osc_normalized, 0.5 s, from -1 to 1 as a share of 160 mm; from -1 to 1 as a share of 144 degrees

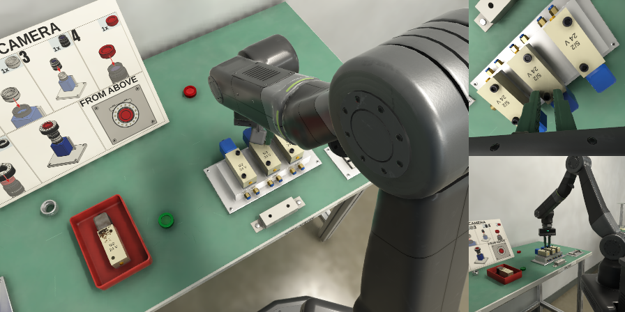R 438 285 908, 0 0 -100, -14 99 0, 16. Base. Camera 25 233 1594, 46 12 -88, 25 -97 -1

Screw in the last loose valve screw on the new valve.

[0.001, -0.004, 0.002, 0.000, -0.001, 0.003, 0.97, 0.000, 0.000, 0.000]
